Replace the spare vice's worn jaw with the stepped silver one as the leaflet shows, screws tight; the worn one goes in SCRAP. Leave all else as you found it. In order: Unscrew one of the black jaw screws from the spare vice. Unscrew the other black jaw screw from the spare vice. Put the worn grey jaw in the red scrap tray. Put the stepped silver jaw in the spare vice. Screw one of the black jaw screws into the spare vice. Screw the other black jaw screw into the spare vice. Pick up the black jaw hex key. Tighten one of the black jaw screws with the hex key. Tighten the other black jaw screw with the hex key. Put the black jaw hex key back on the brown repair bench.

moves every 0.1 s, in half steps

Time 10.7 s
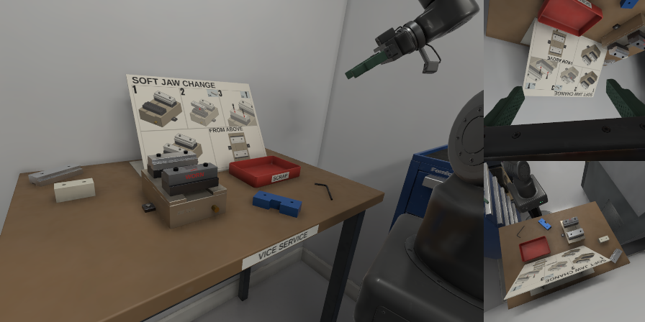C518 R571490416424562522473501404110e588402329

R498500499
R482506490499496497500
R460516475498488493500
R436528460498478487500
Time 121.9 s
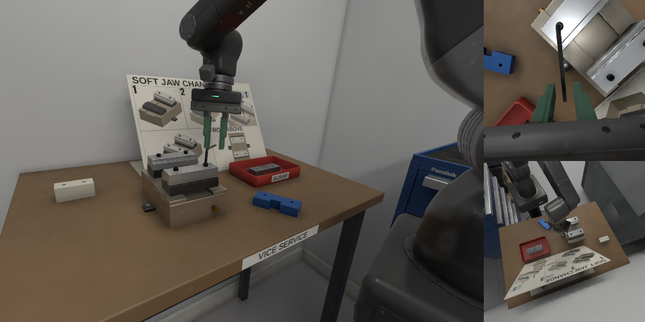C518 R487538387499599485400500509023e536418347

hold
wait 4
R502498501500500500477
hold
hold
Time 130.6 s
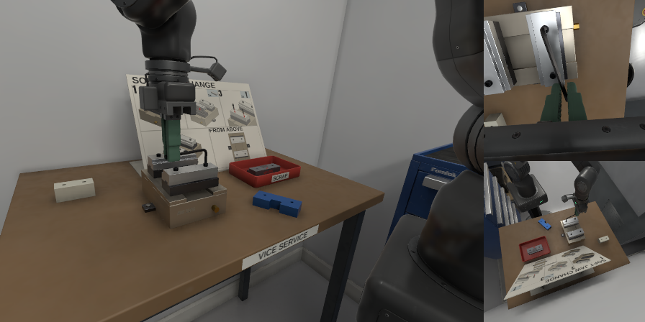C518 R472535353503600497557496418008e532415326

hold
R483502517506492508500
R488502509506478506500
R495502502506472506500
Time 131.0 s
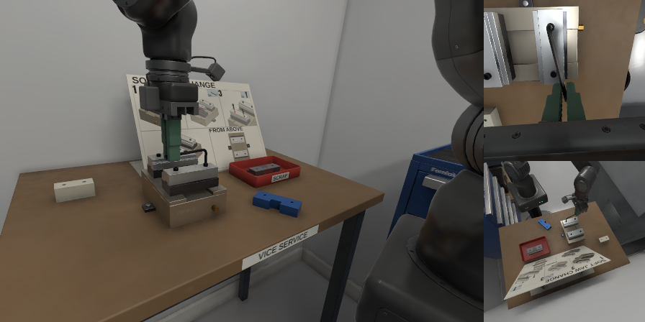C518 R472535353502600498567497426005e533415326

R503502497504472506500
R509502493502472505500
R514500490501472503500
R511500493502482501500
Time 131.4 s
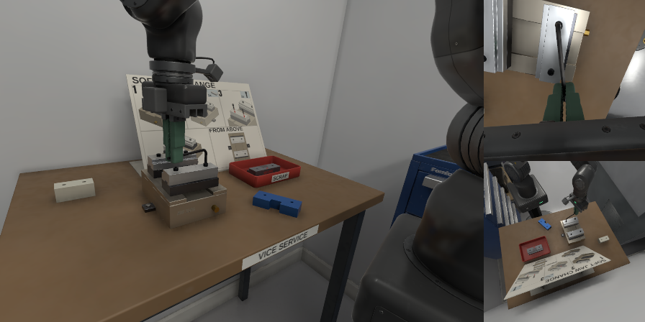C518 R474535351500600500581500441003e535413324

hold
hold
R503498499
R503498499500500500516
hold
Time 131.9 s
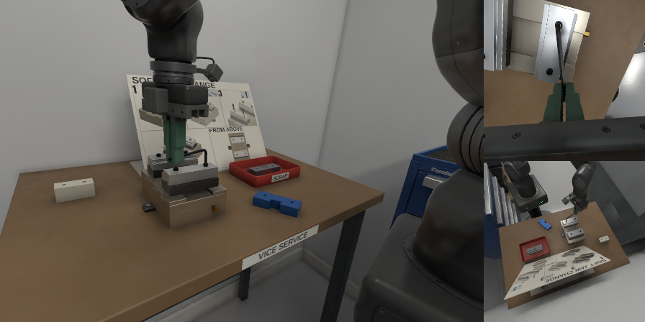C518 R474535351500600500582500442003e536413324

hold
hold
hold
hold
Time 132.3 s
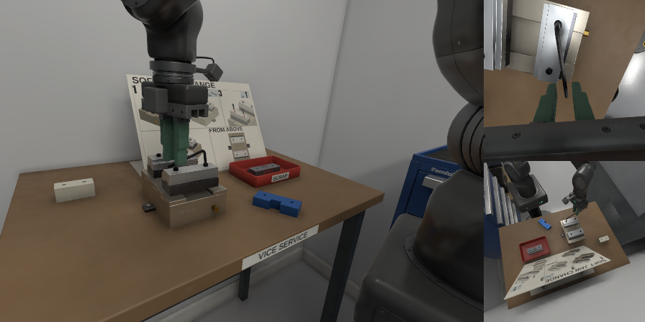C518 R474535351500600500582500442019e536413324

R502496501
R504484501500492500500
R504472501500480500500
R505474504500454500500
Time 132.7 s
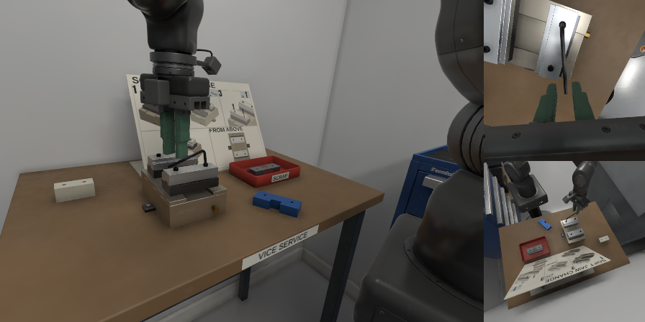C518 R474532351500600500585500448019e538412324

R508484507501428498500
R511492512503408497500
R511496512504396495500
R511500512502390494500
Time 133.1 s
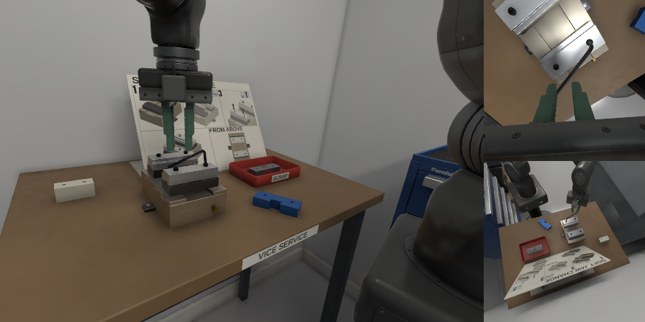C518 R476530353502600503600498509019e539411324

R511500512500390494500
R512500513501390492500
R511500510501390492500
R511500510499390491500
